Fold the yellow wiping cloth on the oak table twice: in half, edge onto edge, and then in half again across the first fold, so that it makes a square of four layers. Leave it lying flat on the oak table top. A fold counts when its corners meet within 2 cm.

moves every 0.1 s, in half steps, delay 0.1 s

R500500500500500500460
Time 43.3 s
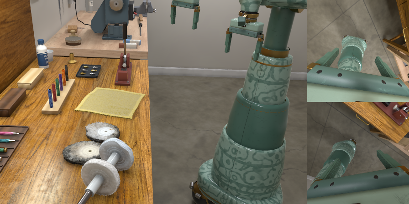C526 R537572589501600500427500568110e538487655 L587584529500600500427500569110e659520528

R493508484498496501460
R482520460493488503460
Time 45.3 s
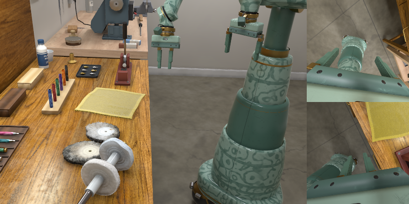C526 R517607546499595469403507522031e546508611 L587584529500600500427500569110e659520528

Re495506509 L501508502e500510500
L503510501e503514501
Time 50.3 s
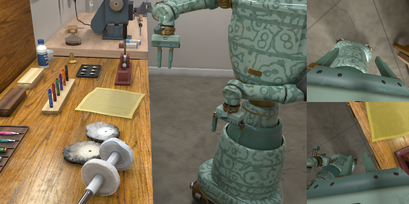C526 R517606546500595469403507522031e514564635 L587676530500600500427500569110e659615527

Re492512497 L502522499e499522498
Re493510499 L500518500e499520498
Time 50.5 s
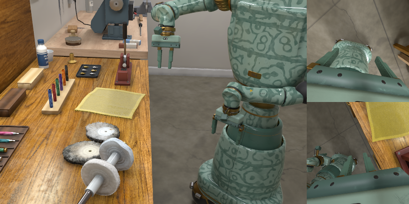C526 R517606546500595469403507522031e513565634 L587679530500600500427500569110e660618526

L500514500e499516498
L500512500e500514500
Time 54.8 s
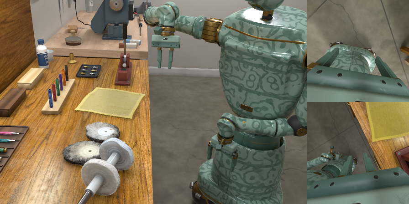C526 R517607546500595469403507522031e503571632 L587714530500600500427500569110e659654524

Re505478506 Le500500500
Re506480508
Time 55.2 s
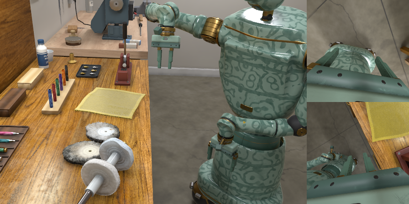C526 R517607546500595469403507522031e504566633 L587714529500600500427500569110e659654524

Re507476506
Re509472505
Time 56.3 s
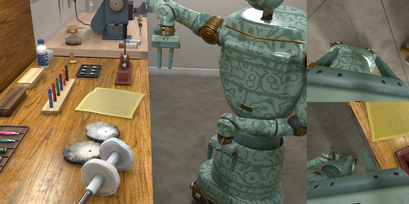C526 R517607546500595470403507522031e507555635 L587714530500600500427500569110e659654524

R445498485e490516492
R422500478e484524483
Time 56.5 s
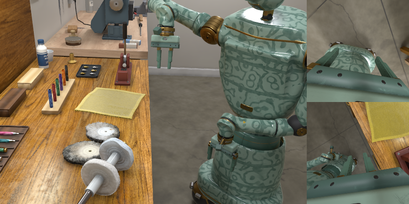C526 R515606545500595469403507522031e507555634 L587714530500600500427500569110e659654524

R410502475e481520473
R405502475e480520472
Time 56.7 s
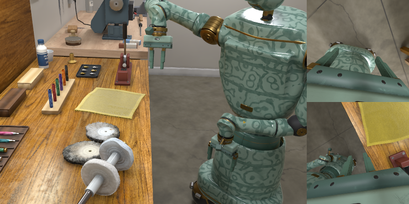C526 R506607543500595470403507522031e505557632 L587714529500600500427500569110e659654524

R405502475498498501500e482512466
R403506474e483506462
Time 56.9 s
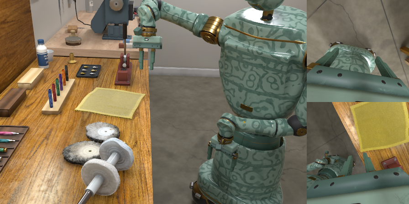C526 R496607540500595470403507522031e503559629 L587714529500600500427500569110e659654524

R404508473e484498455
R405512475
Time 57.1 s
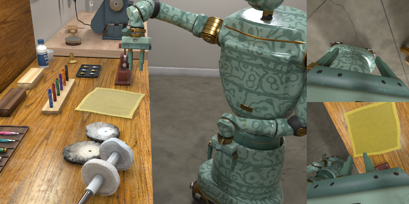C526 R485608537501595469403508521031e501560625 L587714530500600500427500569110e659654524

R405516475501500502500
R404520473 L500500500
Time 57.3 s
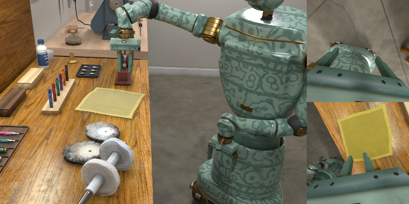C526 R475609535501595469403508521031e500560620 L587714529500600500427500569110e659654524

R407524474499498503500
R411532474
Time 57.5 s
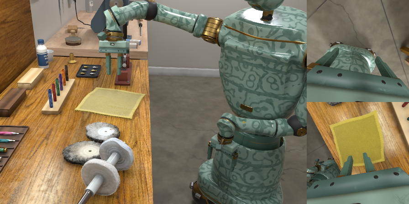C526 R464612532502595470402508521031e498560612 L587714529500600500427500569110e659654524

R416542475
R425556479
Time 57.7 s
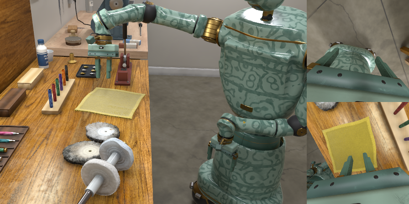C526 R454615529502595469402508519031e496562604 L587714529500600500427500569110e659654524

R437564482
R457560489
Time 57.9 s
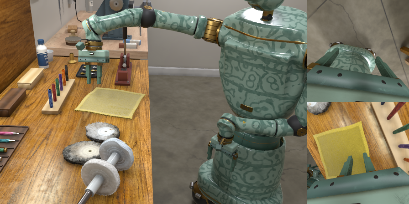C526 R446621527502595469402508519031e495566596 L587714529500600500427500569110e659654524

R477552493
R489538496
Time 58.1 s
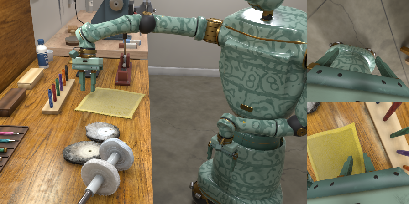C526 R441629526502595469402508520031e495571589 L587714529500600500427500569110e659654524

R497526497e502504490
R500512500e498500496
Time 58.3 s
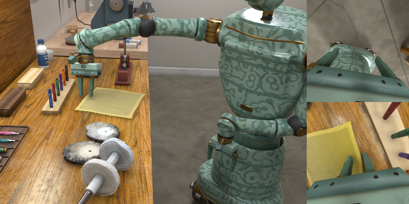C526 R439633525501595469402508520031e495574587 L587714529500600500427500569110e659654524

R500504500
hold
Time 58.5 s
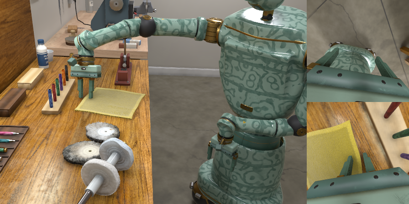C526 R439634525501595469402507520031e495573587 L587714530500600500427500569110e659654524

hold
hold
Re502488495
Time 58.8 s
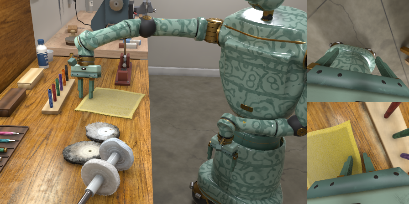C526 R439634525501595469402507520031e495574587 L587714529500600500427500569110e659654524

Re502478490
Re504480489
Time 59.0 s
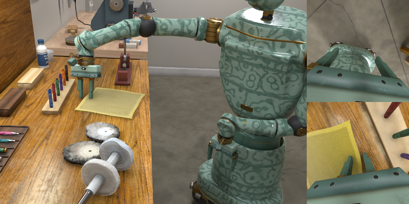C526 R439634525501595469402507520031e495572586 L587714530500600500427500569110e659654524

Re504482489
Re503482488
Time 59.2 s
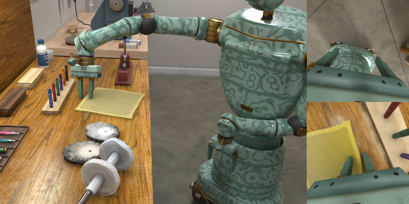C526 R439634525500595469402507520031e496570585 L587714529500600500427500569110e659654524

hold
Re503490492
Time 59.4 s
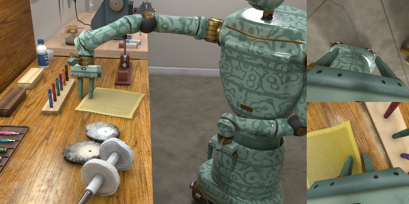C526 R439634525500595469402507520031e496568584 L587714529500600500427500569110e659654524

hold
hold
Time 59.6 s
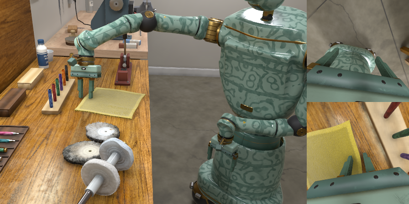C526 R439634525501595469402507520031e496567583 L587714529500600500427500569110e659654524

R504504498500500500496
R508504499500500500488
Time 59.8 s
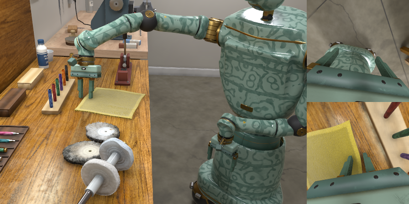C526 R439634525500595469402507520031e496566583 L587714529500600500427500569110e659654524

R512502497e497500512
R510502498500500500490e497502512
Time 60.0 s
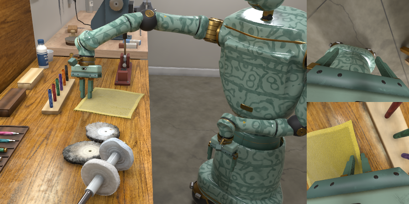C526 R440634525500595469402507520019e496566584 L587714529500600500427500569110e659654524

R511502500500500500490e496500511
R510504498502498499495e501502508
